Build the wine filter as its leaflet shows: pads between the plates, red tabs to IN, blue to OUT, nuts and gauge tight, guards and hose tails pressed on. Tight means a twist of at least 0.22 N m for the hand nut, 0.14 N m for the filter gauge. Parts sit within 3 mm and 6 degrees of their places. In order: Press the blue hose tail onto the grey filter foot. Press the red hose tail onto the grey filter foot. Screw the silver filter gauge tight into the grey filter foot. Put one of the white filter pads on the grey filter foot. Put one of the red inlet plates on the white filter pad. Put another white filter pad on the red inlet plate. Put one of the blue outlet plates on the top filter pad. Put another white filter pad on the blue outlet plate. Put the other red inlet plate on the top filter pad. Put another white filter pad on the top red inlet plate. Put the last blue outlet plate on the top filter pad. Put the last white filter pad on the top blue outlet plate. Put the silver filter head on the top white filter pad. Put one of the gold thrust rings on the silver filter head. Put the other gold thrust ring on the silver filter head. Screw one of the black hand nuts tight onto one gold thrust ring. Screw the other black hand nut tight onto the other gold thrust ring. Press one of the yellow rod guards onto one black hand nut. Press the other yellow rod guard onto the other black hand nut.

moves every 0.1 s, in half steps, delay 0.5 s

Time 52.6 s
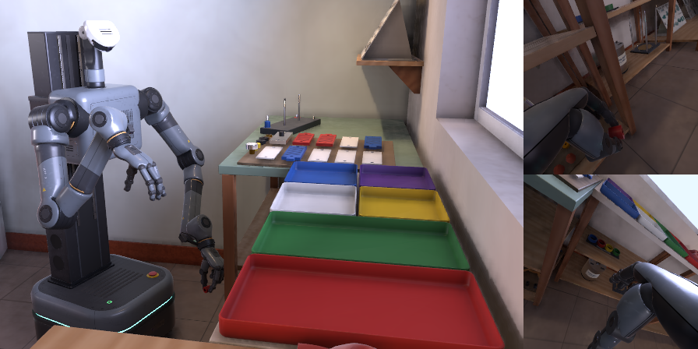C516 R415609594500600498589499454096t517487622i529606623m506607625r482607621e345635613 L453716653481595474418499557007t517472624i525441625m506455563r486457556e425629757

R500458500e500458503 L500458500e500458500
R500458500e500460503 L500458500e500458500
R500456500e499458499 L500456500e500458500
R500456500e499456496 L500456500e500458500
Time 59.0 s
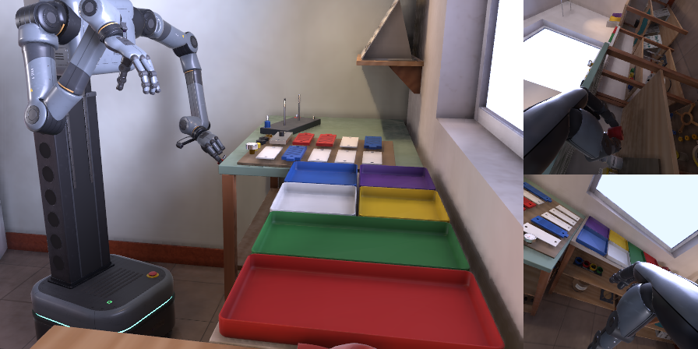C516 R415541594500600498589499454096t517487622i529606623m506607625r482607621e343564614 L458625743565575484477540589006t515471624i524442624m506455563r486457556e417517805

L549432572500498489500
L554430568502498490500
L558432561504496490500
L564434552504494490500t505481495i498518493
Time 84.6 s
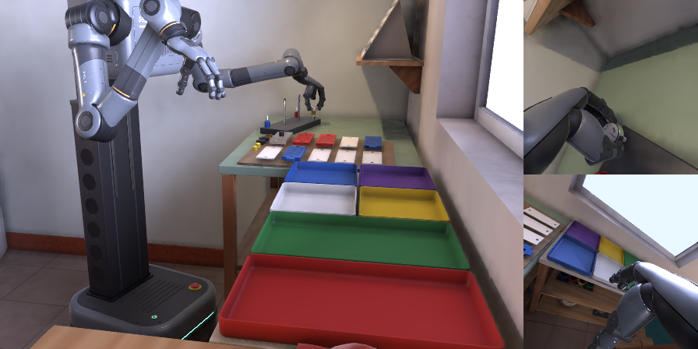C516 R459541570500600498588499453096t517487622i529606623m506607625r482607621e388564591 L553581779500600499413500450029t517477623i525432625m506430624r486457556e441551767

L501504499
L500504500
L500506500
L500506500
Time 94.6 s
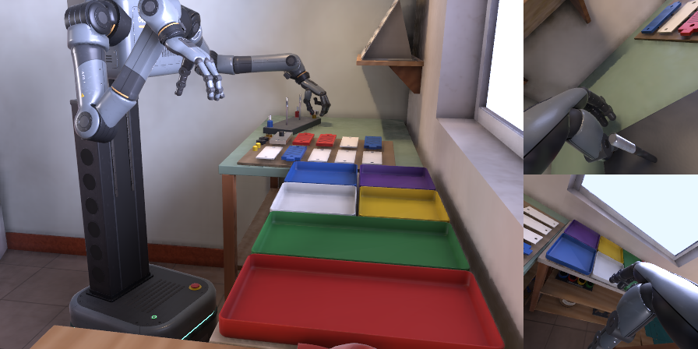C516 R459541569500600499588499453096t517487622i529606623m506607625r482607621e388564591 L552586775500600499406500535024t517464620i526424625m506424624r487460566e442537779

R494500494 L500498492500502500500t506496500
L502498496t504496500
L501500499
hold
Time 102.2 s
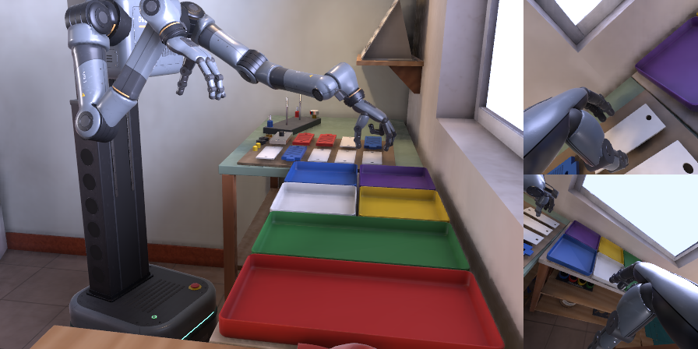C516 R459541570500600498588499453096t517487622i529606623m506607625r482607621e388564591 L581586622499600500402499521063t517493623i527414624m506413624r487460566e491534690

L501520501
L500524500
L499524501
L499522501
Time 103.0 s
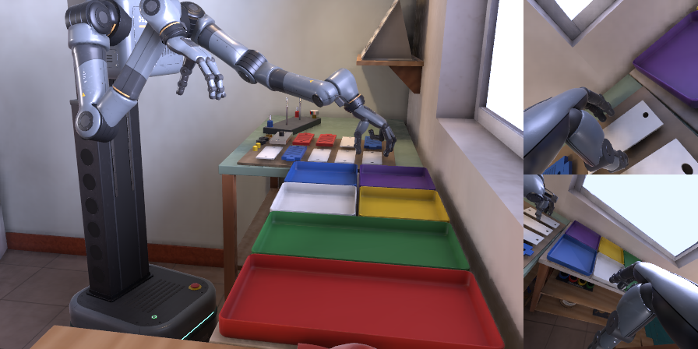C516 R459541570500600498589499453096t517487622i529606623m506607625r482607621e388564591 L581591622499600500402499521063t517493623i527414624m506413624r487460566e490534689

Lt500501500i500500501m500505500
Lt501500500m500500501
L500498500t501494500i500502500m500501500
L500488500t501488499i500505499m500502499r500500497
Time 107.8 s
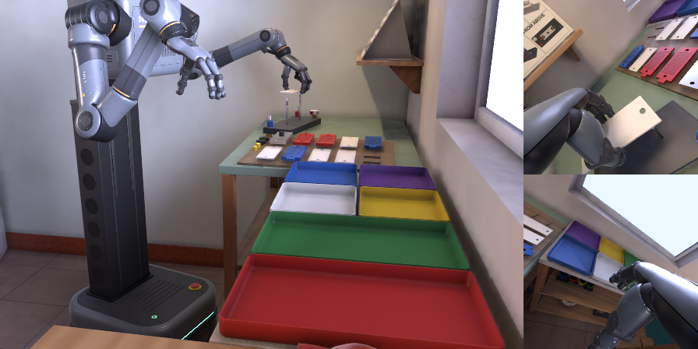C516 R459541571500600498589499453096t517487622i529606623m506607625r482607621e388564591 L530561758499600500412499547051t516487624i527420624m506419624r486457556e425540778

hold
hold
L501502499503498500500
L500506497
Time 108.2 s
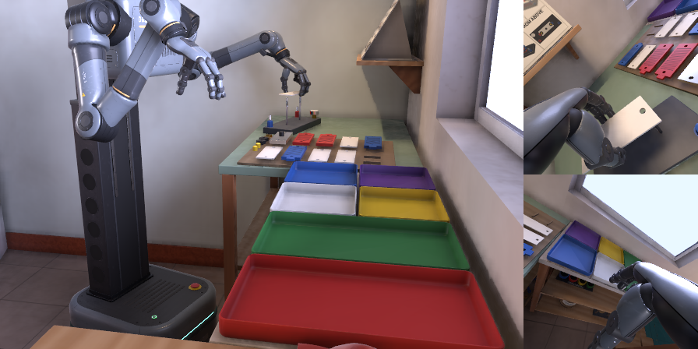C516 R459541570500600498588499453096t517487622i529606623m506607625r482607621e388564591 L529563758499600500412499547051t516487624i527420624m506419624r486457556e424541778

L500506497
L499506499
L500506500
L500506500
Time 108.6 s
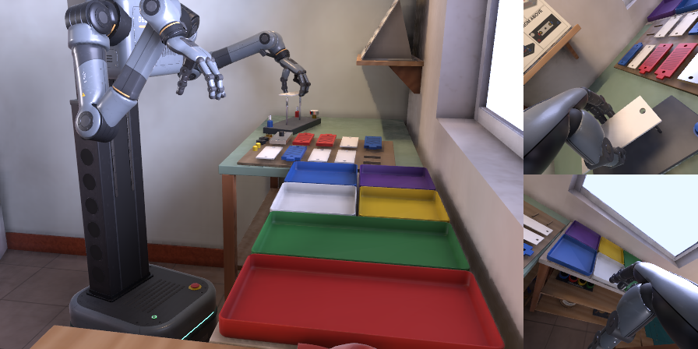C516 R459541570500600498588499453096t517487622i529606623m506607625r482607621e388564591 L529563758499600501411499546051t516487624i527420624m506419624r486457556e424541778

L500508500
L500512500
hold
hold
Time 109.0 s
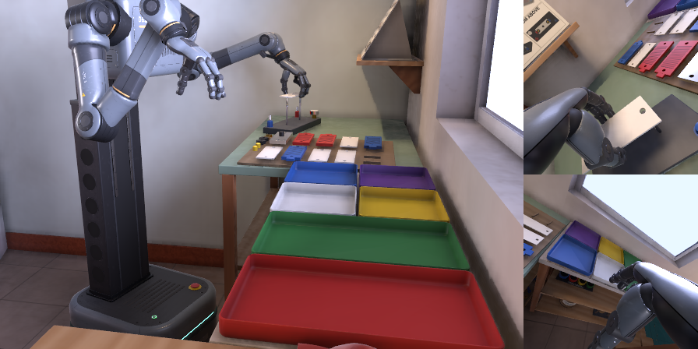C516 R459541570500600498588499453096t517487622i529606623m506607625r482607621e388564591 L529565758499600501411499546051t516487624i527420624m506419624r486457556e423541777

L500500500
hold
L500504500
L500520500
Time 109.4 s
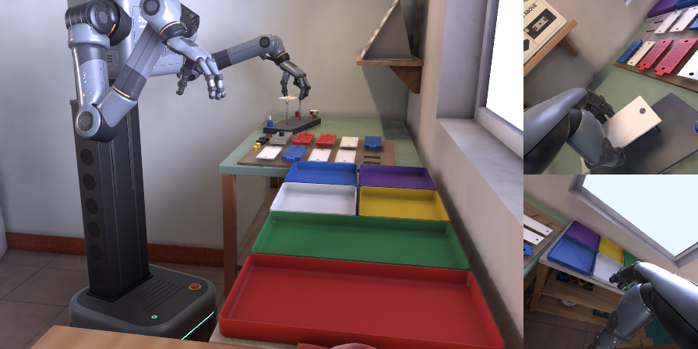C516 R459541570500600498588499453096t517487622i529606623m506607625r482607621e388564591 L529567758499600501411499546051t516487624i527420624m506419624r486457556e423541777

L497538500501500499500
L499554499
L500562500
L500562500501498499500
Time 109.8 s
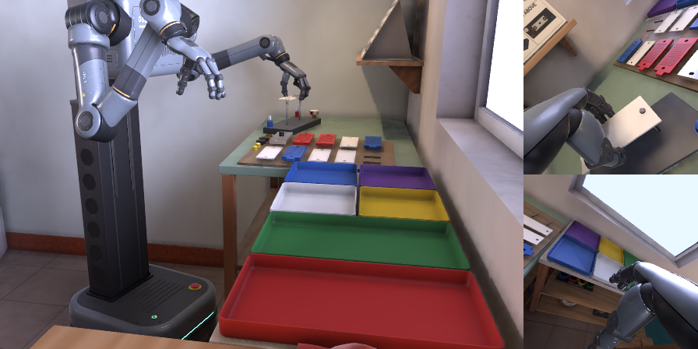C516 R459541570500600498588499453096t517487622i529606623m506607625r482607621e388564591 L529567758499600501411499546051t516487624i527420624m506419624r486457556e423542777

L500556500
L500542497
L499530499t501490499i500505500m500505499
L500520500t500496500i500502500m500502500
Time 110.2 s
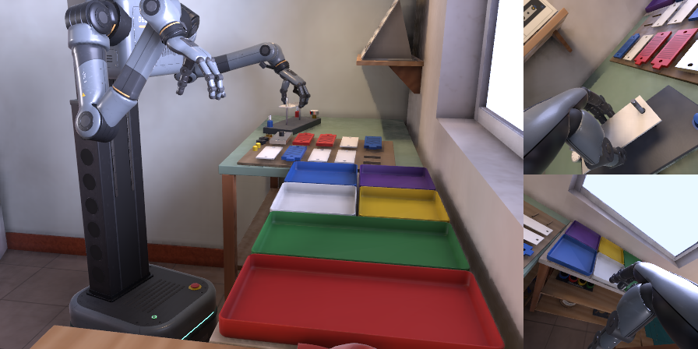C516 R459541570500600498588499453096t517487622i529606623m506607625r482607621e388564591 L529578758500600502411499546051t516487624i527420624m506419624r486457556e421544775

L500514500t500501500i500499500m500499500
Lt500501500i500499500m500499500
Lt500502500i500498500m500498500
Lt500502500i500497500m500497500
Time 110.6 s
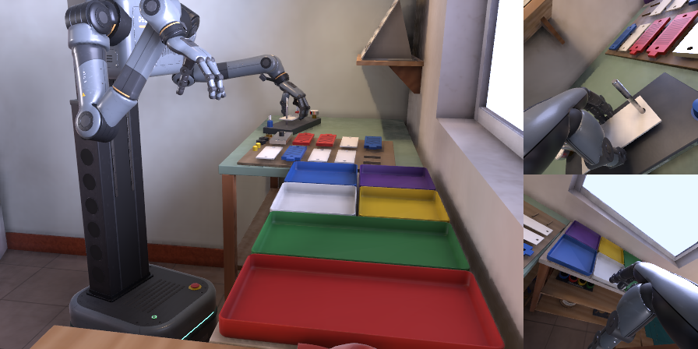C516 R459541570500600498588499453096t517487622i529606623m506607625r482607621e388564591 L529587758500600502411499545052t516487624i527420625m506419624r486457556e420546772

Lt500506500i501495500m500494500r500501502
Lt500508500i501492500m500493500r500501505
Lr500501505
Lt501503500i500497500r500501506
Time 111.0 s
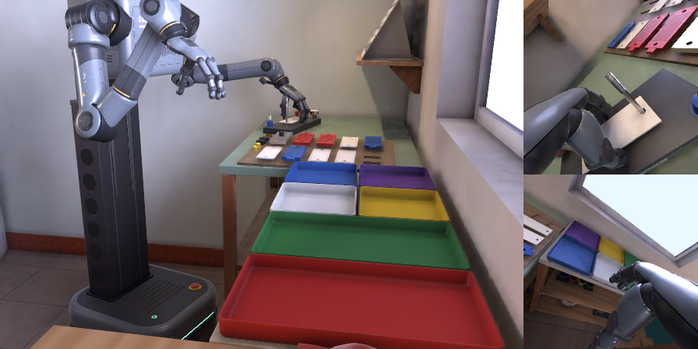C516 R459541570500600498589499453096t517487622i529606623m506607625r482607621e388564591 L529589758500600502411499545055t516489624i527418625m506417624r486457556e420547772

L500498500r500501505
L501482499r500501504
L504466496
L519458482r500500501
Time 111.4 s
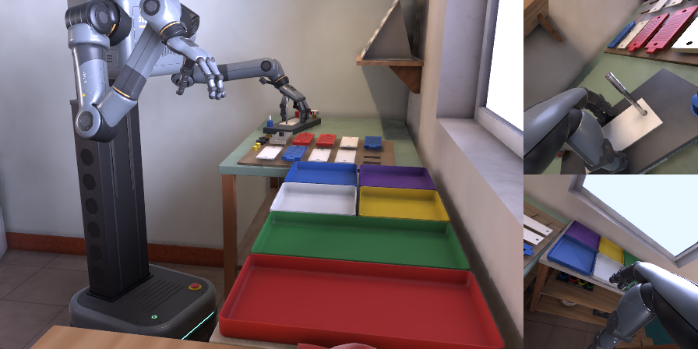C516 R459541570500600498588499453096t517487622i529606623m506607625r482607621e388564591 L529589758500600502411499545071t516497624i528410625m506410624r487459561e420547772

L535456464500498500500r500500501
L550462442
L557470426500496503500
L559478419500494503500
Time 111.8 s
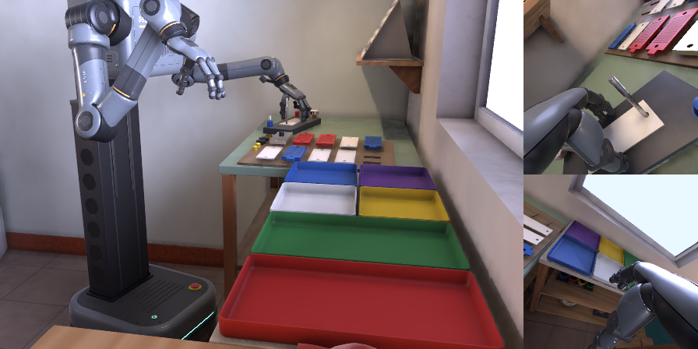C516 R459541571500600498588499453096t517487622i529606623m506607625r482607621e388564591 L530585757500600503411499545072t517498624i528409625m506410624r487460566e420546773

L556482414500494500500t500498500i500503500m500503500
L545490408500494500500i500501500m500501500
L534496399499492501500t500494500i500503500m500503500r500500499
L520502393499492501500t500497500r500499500
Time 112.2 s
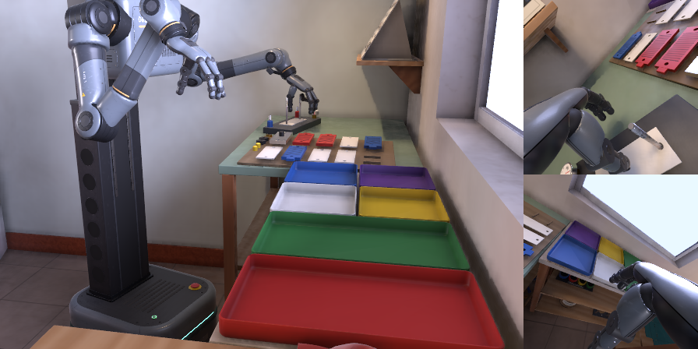C516 R459541571500600498588499453096t517487622i529606623m506607625r482607621e388564591 L539577746499600502410498544072t517498624i528409625m506410624r487460567e432547773

L511506390499490499500t500496500i500503500m500503500
L501510391499488499500t500501500i500501500m500501500r500500501
L498512391499488499500t500501500
L500516395499488499500t500501500
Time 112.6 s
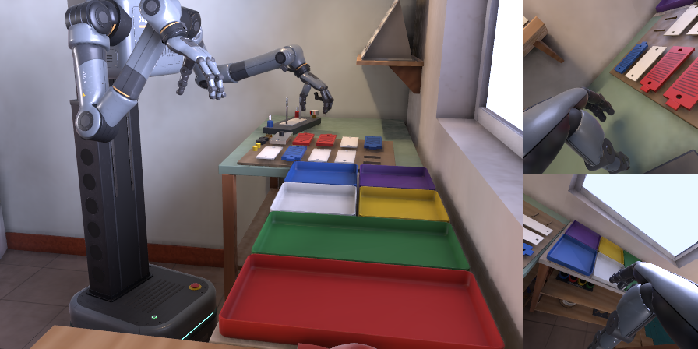C516 R459541571500600498588499453096t517487622i529606623m506607625r482607621e388564591 L550575726498600502408497539067t517495624i527411625m506411624r487460567e447549767

L504518400497486497500
L506522414497488497500
L509524431499490499500
L507526452499494499500
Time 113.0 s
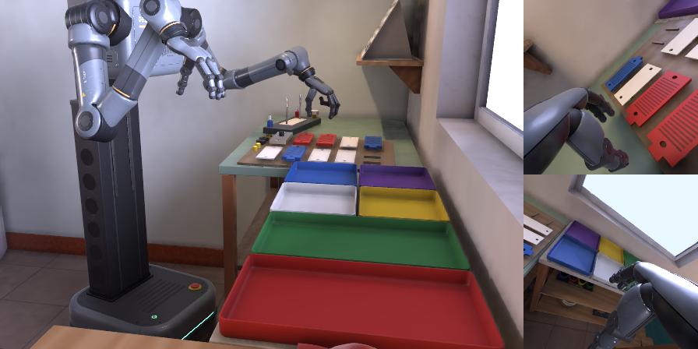C516 R459541570500600498588499453096t517487622i529606623m506607625r482607621e388564591 L551577703498600502405497531063t517493624i527414625m506414624r487460567e455554758

L505524470
L503516486
hold
hold
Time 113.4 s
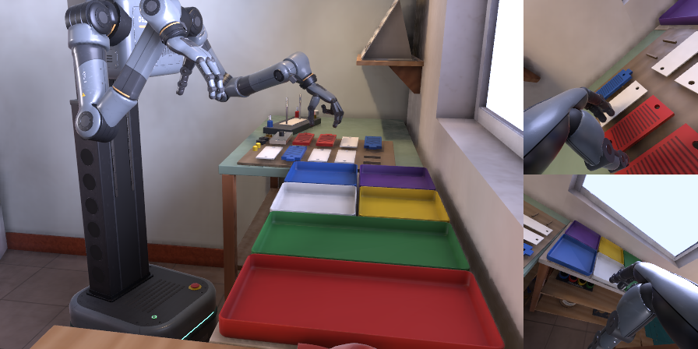C516 R459541570500600498588499453096t517487622i529606623m506607625r482607621e388564591 L552582684499600500402499522063t517493624i527414625m506414624r487460567e461558746

hold
L501510501500498500500
L504520502
L503526500
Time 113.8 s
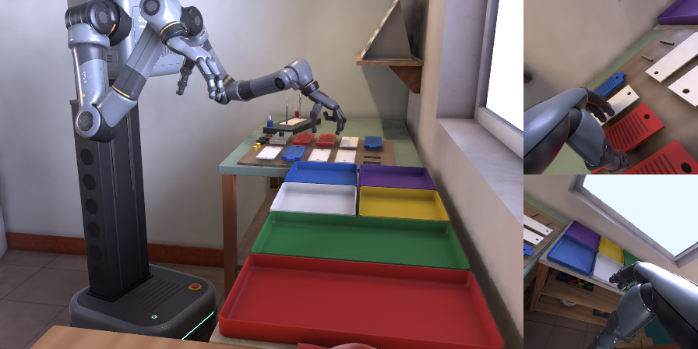C516 R459541570500600498588499453096t517487622i529606623m506607625r482607621e388564591 L553585680499600500402499521063t517493624i527414625m506414624r487460567e462559743

L501524499
L500520500
L499518501t500498500i500503500m500503500
L499512499t500496500i500505500m500505500
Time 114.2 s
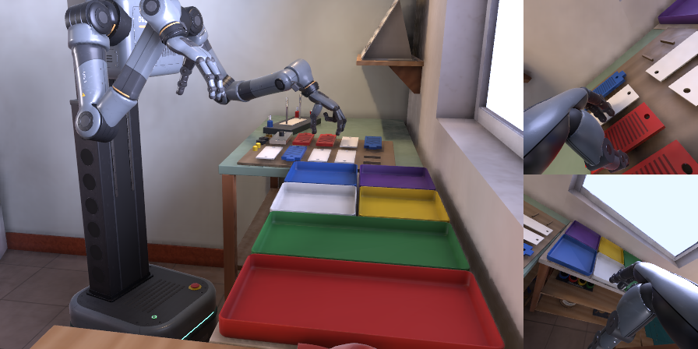C516 R459541570500600498588499453096t517487622i529606623m506607625r482607621e388564591 L554588680499600500402499520063t517493624i527414625m506414624r487460567e461560742

L500506497t500496500i500505500m500505500
L500502500t500496500i500505500m500505500
Lt500496500i500505500m500505500
Lt500501500i500501500m500499500
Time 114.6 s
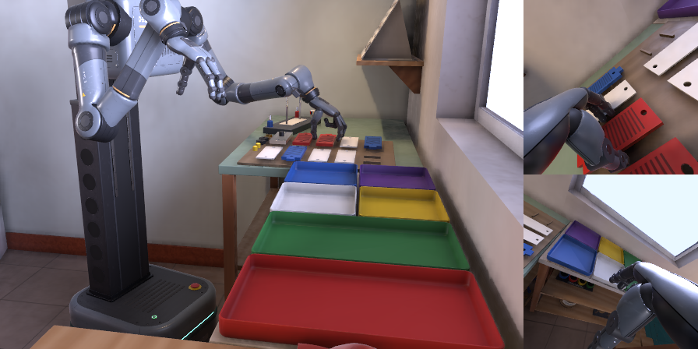C516 R459541570500600498589499453096t517487622i529606623m506607625r482607621e388564591 L554592680499600500402499520063t517493624i527414625m506414624r487460567e460560742

L500498500t500493500i500503500m500503500r500500499
L501488501t501484498i500506499m500506498r500500497
L501474501t501477497i499510499m500510498
L501466499t501479497r500500497
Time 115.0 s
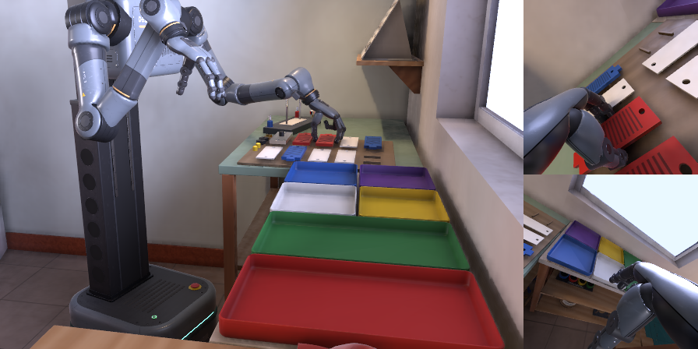C516 R459541570500600498588499453096t517487622i529606623m506607625r482607621e388564591 L554593680499600500402500520053t517490624i527420625m506420625r487460567e460560742

L499468499t501478497i499512499m500512498r500500497
L499480499r500500497
Lr500500497
hold
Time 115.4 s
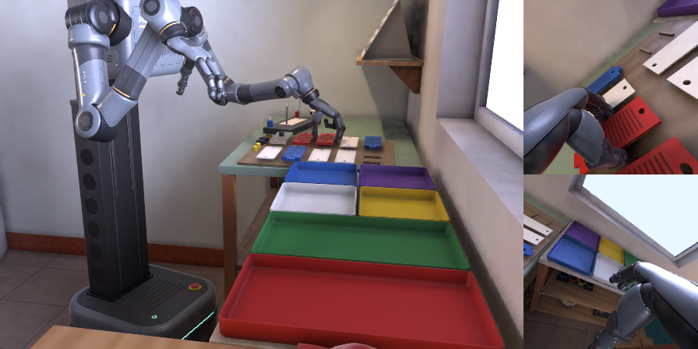C516 R459541570500600498588499453096t517487622i529606623m506607625r482607621e388564591 L554590680499600500402500520051t517488624i527420625m506420624r487460565e461560742

Lr500500497
L500496503
L497480514
L492464530500502500500t502478496r500499498
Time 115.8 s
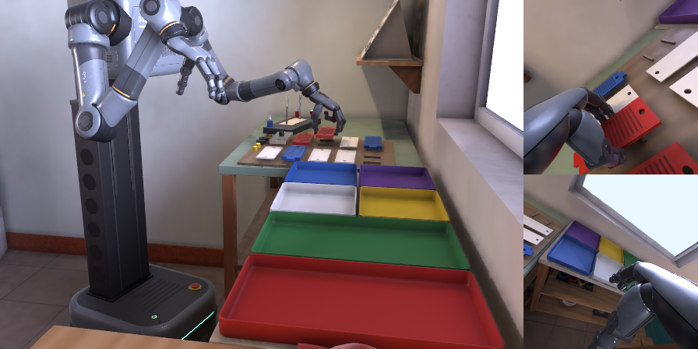C516 R459541570500600498588499453096t517487622i529606623m506607625r482607621e388564591 L554586680499600500402500520051t516488624i526421625m506421625r487460561e462560742

L482454553500506500500
L471450574500508500500
L468452591500508500500r500498499
L468458600499510501500
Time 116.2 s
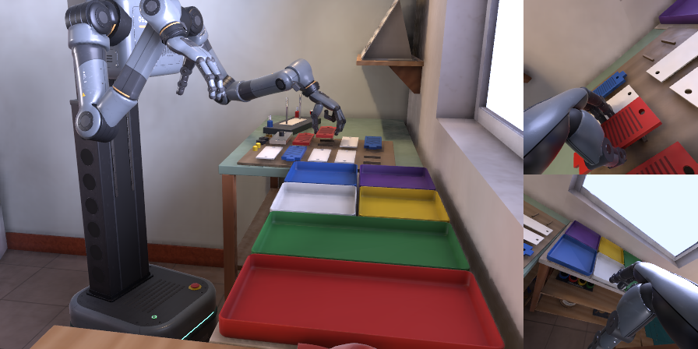C516 R459541570500600498588499453096t517487622i529606623m506607625r482607621e388564591 L554584681499600500402500520051t516488624i526421625m506421625r487460558e462559743

L471458603501512501500
L471458603501512501500
L469458601500510500500
L466460601500510500500
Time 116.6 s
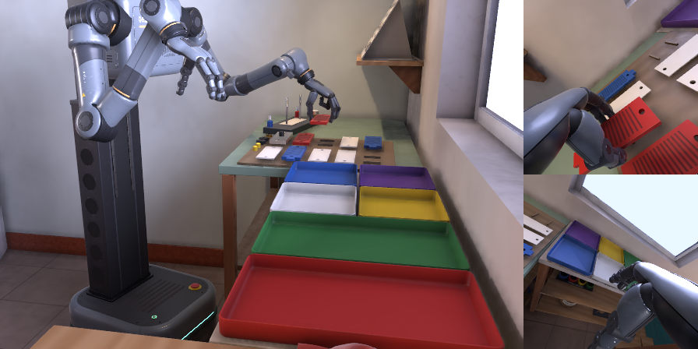C516 R459541570500600498589499453096t517487622i529606623m506607625r482607621e388564591 L549574696500600500403500525051t516488623i526421625m506421625r487458556e456557754

L466468601501510501500
L469476601501510501500
L468480602500510500500t503478497
L466484601500510500500
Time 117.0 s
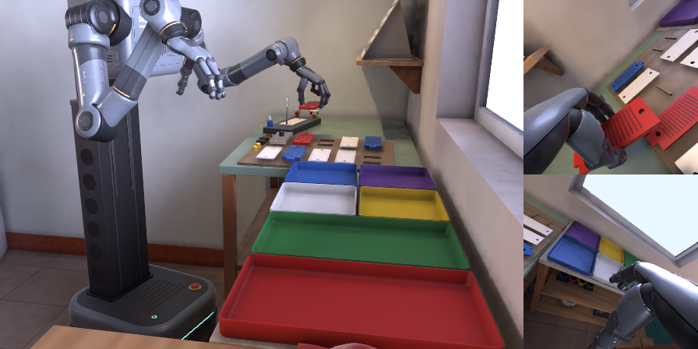C516 R460541570500600498589499453096t517487622i529606623m506607625r482607621e388564591 L542565717500600499406500533051t516488623i526421625m506421625r486457556e444552765

L470490590500508500500
L476498576501506501500
L486510555501504501500
L494518534
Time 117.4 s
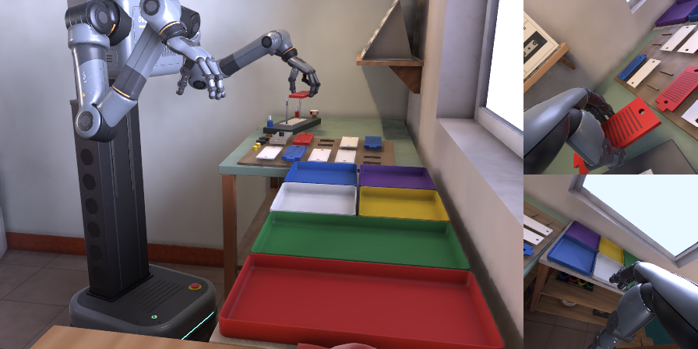C516 R459541570500600498589499453096t517487622i529606623m506607625r482607621e388564591 L535560739500600500409500541051t517488623i526421625m506421625r486457556e433548772

L498518516
L500512503
L500506500
L500502500500502500500
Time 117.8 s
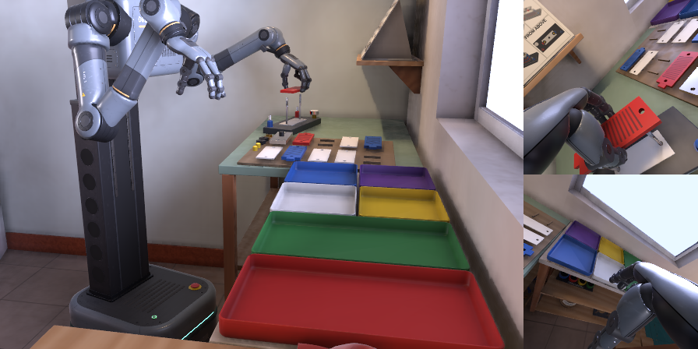C516 R459541571500600498589499453096t517487622i529606623m506607625r482607621e388564591 L529560756500600500411500545051t517488623i526421625m506421625r486457556e426546773

hold
L500500500500500500500
hold
hold
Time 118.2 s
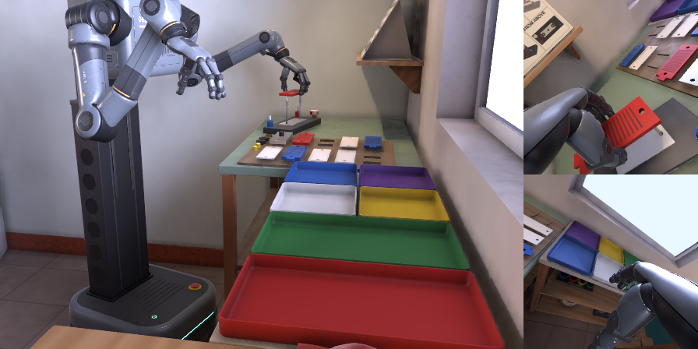C516 R459541570500600498588499453096t517487622i529606623m506607625r482607621e388564591 L529562758500600500411500545051t517488623i526421625m506421625r486457556e425546773

L503502500500502500500
L503504500500504500500
hold
L500502500
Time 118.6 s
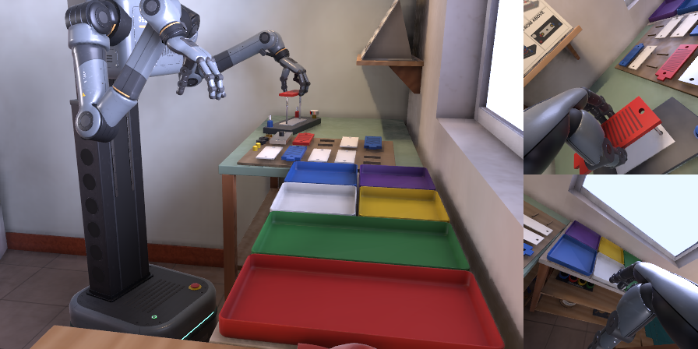C516 R459541571500600498588499453096t517487622i529606623m506607625r482607621e388564591 L529562758500600500411500546051t517488623i526421625m506421625r486457556e425546773

L500504500
L500506500
L500508500
L499512499
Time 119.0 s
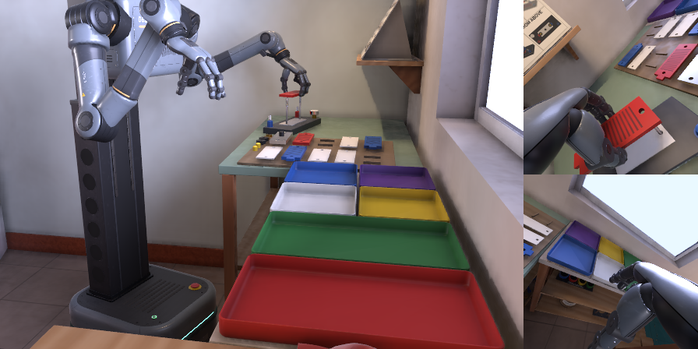C516 R459541571500600498588499453096t517487622i529606623m506607625r482607621e388564591 L530563758500600500412500547051t517488623i526421625m506421625r486457556e426546773

hold
hold
hold
L500520500
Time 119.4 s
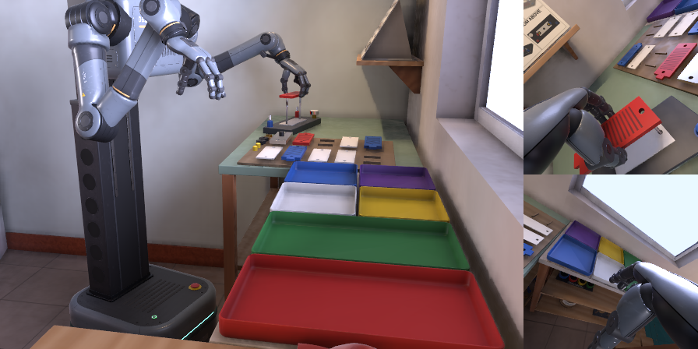C516 R459541570500600498588499453096t517487622i529606623m506607625r482607621e388564591 L530564758500600500412500547051t517488623i526421625m506421625r486457556e425547773

L501544499
L500560500
L500566500501500499500
L499564501
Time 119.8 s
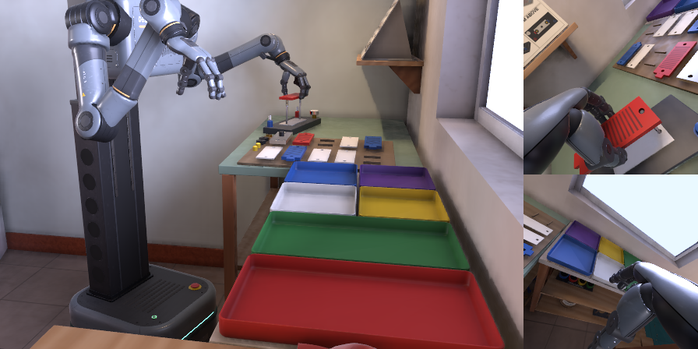C516 R459541570500600498588499453096t517487622i529606623m506607625r482607621e388564591 L530566758500600500412500547051t517488623i526421625m506421625r486457556e425547772

L497558500
L499544499t501478497
L499530499t500483498i499509499m500508498
L500518500t500494500i500503500m500503500
